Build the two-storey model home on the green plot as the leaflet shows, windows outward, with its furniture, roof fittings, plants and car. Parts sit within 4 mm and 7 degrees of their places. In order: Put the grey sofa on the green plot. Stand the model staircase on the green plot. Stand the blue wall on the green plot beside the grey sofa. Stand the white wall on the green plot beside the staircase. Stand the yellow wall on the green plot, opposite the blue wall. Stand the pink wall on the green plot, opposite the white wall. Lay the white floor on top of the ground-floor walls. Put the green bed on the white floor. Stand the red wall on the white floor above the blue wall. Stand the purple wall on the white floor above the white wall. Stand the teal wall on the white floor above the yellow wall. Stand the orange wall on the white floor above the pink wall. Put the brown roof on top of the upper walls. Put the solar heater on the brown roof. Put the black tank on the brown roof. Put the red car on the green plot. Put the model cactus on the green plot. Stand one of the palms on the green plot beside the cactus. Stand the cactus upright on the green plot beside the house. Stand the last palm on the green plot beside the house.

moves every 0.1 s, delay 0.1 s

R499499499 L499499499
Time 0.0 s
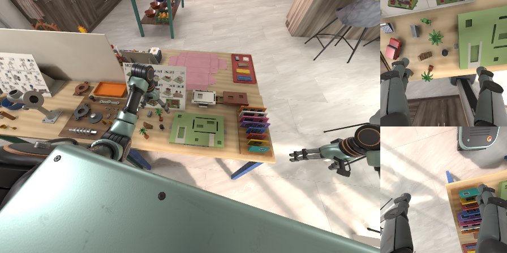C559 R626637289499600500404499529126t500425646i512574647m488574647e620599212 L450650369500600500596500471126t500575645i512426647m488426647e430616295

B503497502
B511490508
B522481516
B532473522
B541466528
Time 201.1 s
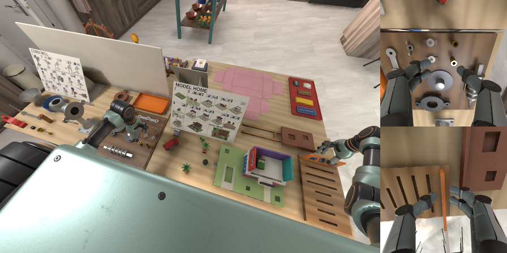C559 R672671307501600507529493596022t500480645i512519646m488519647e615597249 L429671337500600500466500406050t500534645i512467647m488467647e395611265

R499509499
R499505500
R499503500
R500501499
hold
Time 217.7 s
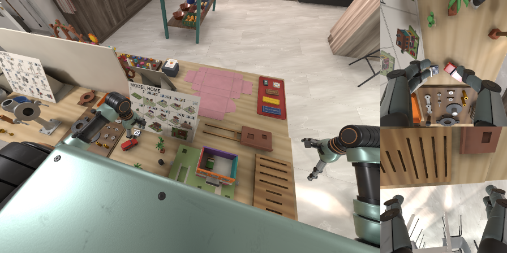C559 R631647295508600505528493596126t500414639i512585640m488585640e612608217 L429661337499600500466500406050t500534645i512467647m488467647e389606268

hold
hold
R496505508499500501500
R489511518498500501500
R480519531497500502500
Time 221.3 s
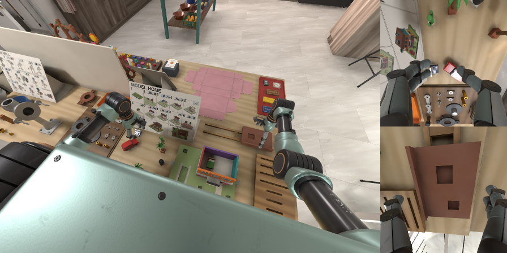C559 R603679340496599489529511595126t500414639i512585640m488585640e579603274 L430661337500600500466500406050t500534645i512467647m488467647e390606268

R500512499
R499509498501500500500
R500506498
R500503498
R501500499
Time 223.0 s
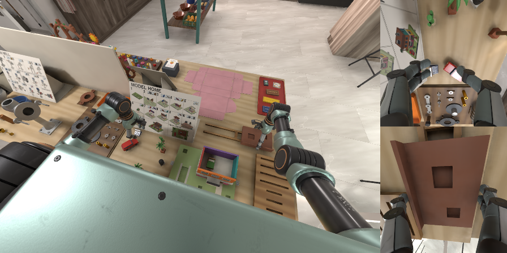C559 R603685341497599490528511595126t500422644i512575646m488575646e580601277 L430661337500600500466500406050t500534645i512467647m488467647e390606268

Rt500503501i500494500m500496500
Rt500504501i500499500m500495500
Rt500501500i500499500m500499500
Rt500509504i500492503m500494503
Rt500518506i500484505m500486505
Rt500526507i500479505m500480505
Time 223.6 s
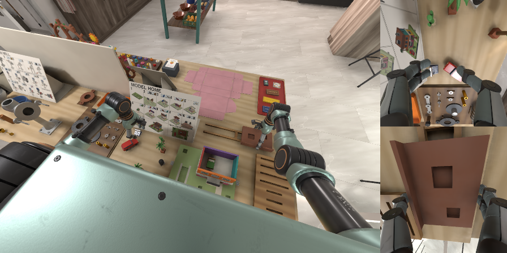C559 R603685340497599490528511595126t500424645i512572646m488572646e580601277 L430661337500600500466500406050t500534645i512467647m488467647e390606268

hold
R500499498t500525506i500480504m500481504
R500493492
R500486485
R498485476
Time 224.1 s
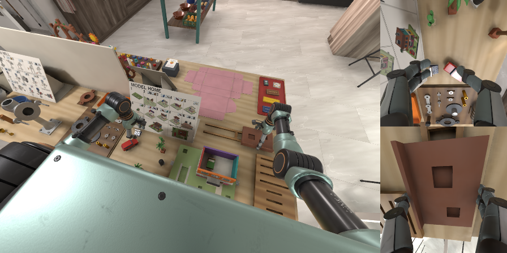C559 R603683338497599490528511595126t500426646i512570647m488571647e579603274 L430661337500600500466500406050t500534645i512467647m488467647e390606267

R495488467
R493492462
R493492458
R493490450
R493488441
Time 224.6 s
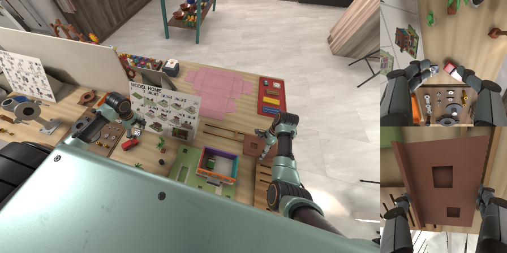C559 R600678319497599490528510595126t500426646i512571647m488571647e576619253 L430661337500600500466500406050t500534645i512467647m488467647e390606268

R492487438
R492487437
R493489445
R494492458
R495495469
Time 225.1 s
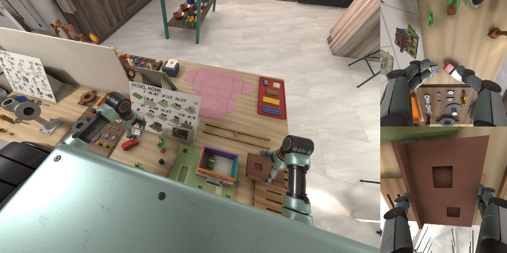C559 R596672289497600490528510595126t500426646i512570647m488571647e577627222 L430661338500600500466500406050t500534645i512467647m488467647e390606269

R497497480499499501500
R499498491
R500499497499500500500
hold
hold
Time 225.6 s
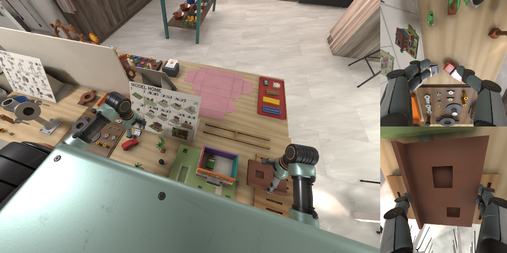C559 R595671281497599489528511595126t500427646i512570647m488571647e579626212 L430661338500600500466500406050t500534645i512467647m488467647e390606268

hold
hold
R500499500
hold
hold
Ri500479504m500480504
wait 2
R500496499 L500496499
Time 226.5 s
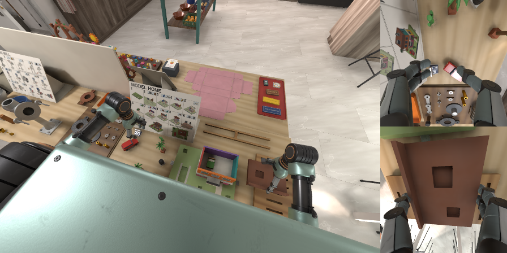C559 R595671282497599489528511595126t500426646i512570647m488570647e579626212 L430661337500600500466500406050t500534645i512467647m488467647e390606268

R500490499e500491500 L500490499e500491500
R500482499e500482500 L500483499e501483499
R500476499e501477500 L500477498e501478500
R500473499e502478501 L500473498e498476502
R500473499e502478501 L500472499e498476502
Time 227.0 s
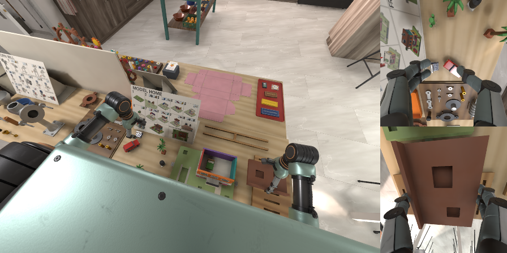C559 R595670282497599489528511595126t500426646i512570647m488570647e579627212 L430660337500600500467500406050t500534645i512467647m488467647e390607268

R500477499e501479501 L500477499e500479501
R500479499e500479500 L500480499e501481500
R500479499e500479501 L500479499e501480500
R500479499e500479500 L500478499e500480500
R500479499e500479500 L500479499e501480500
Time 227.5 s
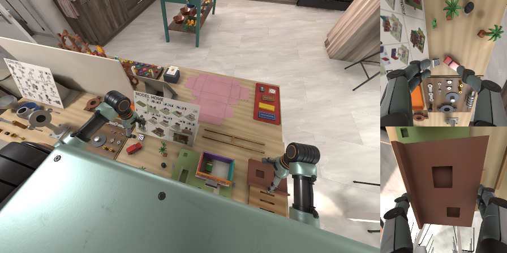C559 R595670282497599489528511595126t500426646i512570647m488570647e580627212 L430659337500600500466500406050t500534645i512467647m488467647e389606269

R500477499e501478500 L500478499e501479500
R500480499e500479500 L500480499e502481499
R500485499e498480500 L500484499e504484498
R500493499e498489500
R500497499 L500498498
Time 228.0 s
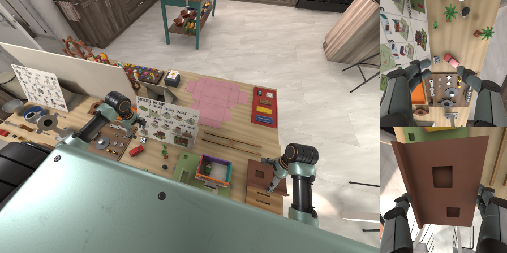C559 R595671282497599489528511595126t500426646i512570647m488570647e579627212 L430661338500600500466500406050t500534645i512467647m488467647e390607268

hold
hold
hold
B498501500
B492507500
B482515500
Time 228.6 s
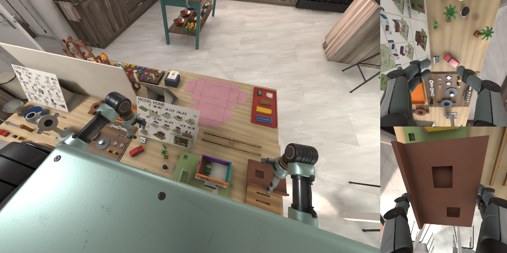C559 R595671282497599489528511595126t500426646i512570647m488570647e579626212 L430661337500600500466500406050t500534645i512467647m488467647e390606268

B471523500
B463529500
B456534500
B453537500
B452539501
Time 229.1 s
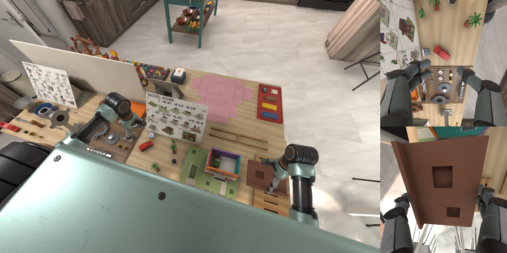C559 R594671281497599489528511595126t500426646i512570647m488570647e579626211 L429661337500600500466500406050t500534645i512467647m488467647e388605267

B454537501
Rt500523506i500478505 B457533500
B463529500
B471523500
B481515500
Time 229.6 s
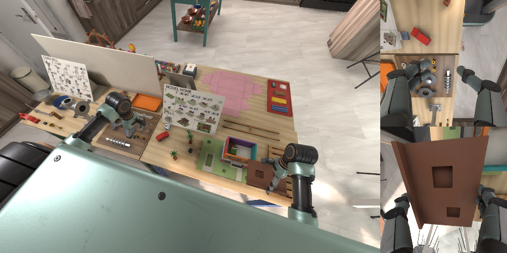C559 R595671282497599489528511595126t500426646i512570647m488570647e580626213 L430661338500600500466500406050t500534645i512467647m488467647e391606269

hold
hold
hold
hold
hold
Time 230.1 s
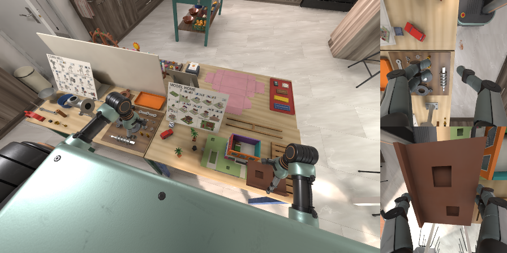C559 R595671282497599489528511595126t500426646i512569647m488569647e579626212 L430661337500600500466500406050t500534645i512467647m488467647e390606268

hold
hold
Ri500480504m500482504
hold
hold
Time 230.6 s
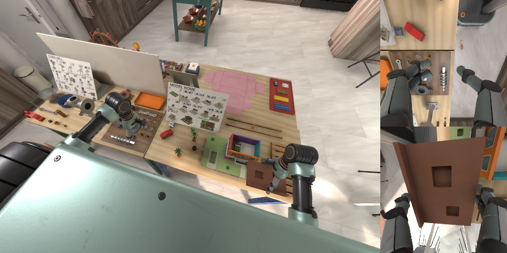C559 R595671282497599489528511595126t500426646i512569647m488569647e580626213 L430661338500600500466500406050t500534645i512467647m488467647e390606269

R501501502
R500501503
R499500501
L499499498
R500499499
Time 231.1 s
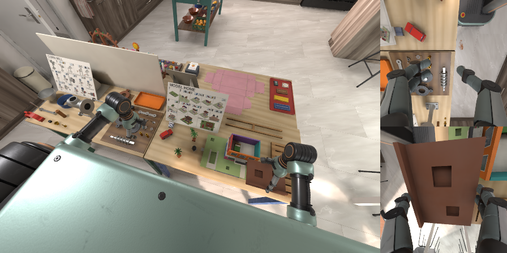C559 R595672283497599489528511595126t500426646i512569647m488569647e578626214 L430661337500600500466500406050t500534645i512467647m488467647e390606268

hold
hold
hold
hold
R496498508
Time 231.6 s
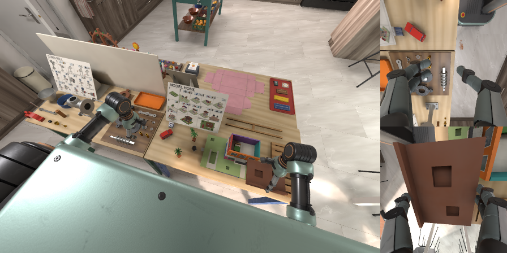C559 R595672283497599489528511595126t500426646i512569647m488569647e578626214 L430661337500600500466500406050t500534645i512467647m488467647e390606268

R493499519
R489500531500501500500
R485500539
R484499544
R485498545
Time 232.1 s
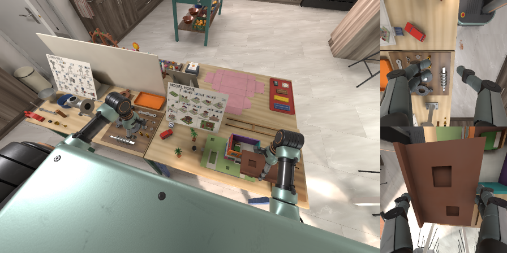C559 R589672298496599489529512595126t500426646i512569647m488569647e570628228 L430661337500600500466500406050t500534645i512467647m488467647e390606268

R486497544
R487497542
R490497537
R494498530
R496501521
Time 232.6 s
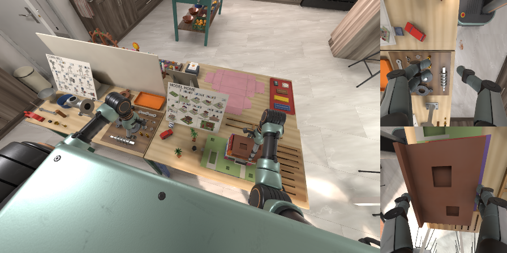C559 R582672321497599488528512595126t500426646i512569647m488569647e563622251 L430661337500600500466500406050t500534645i512467647m488467647e390606268

R497503514501501501500
R499502505
R500501501500500500500
hold
hold
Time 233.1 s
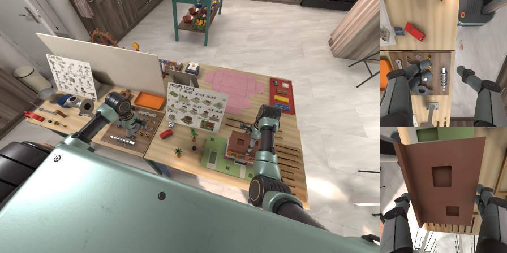C559 R581673327496599488529512595126t500426646i512569647m488569647e562619257 L430661337500600500466500406050t500534645i512467647m488467647e389606268

R501499499
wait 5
Ri500481504m500481504
R501498498
hold
hold
hold
R500500499
R500501499
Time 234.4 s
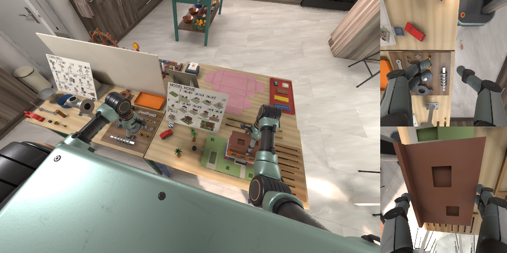C559 R581673327496599488529512595126t500426646i512569647m488569647e563619257 L430661337500600500466500406050t500534645i512467647m488467647e390606268

R500502499
R500502499
R500503499
R500504499
R500503499
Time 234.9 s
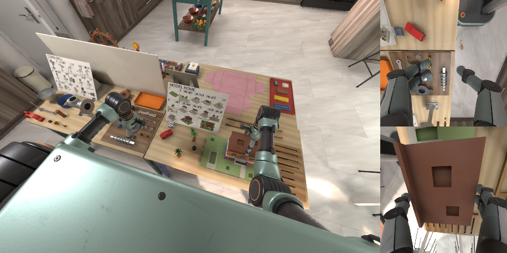C559 R581675327496599488529512595126t500426646i512569647m488569647e563619257 L430661337500600500466500406050t500534645i512467647m488467647e390606268

R500502498
hold
R500500499
hold
R501500499
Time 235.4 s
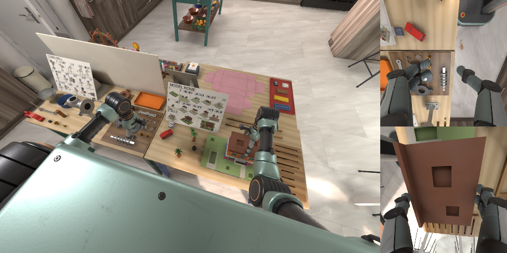C559 R581676327496599489529512595126t500426646i512569647m488569647e563619257 L430661337500600500466500406050t500534645i512467647m488467647e390606268

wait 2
Rt500512504i500491503m500491503 Lt500502501i500498500m500498500
R501500498t500501500i500500501m500500501
Rt500498499i500502500m500502500
Rt500497499i500502500m500502500 L501499499500501500500
Rt500496498i500503499m500503499 L504499503501507500500
Rt500492496i500509496m500509496 L507499508501514500500
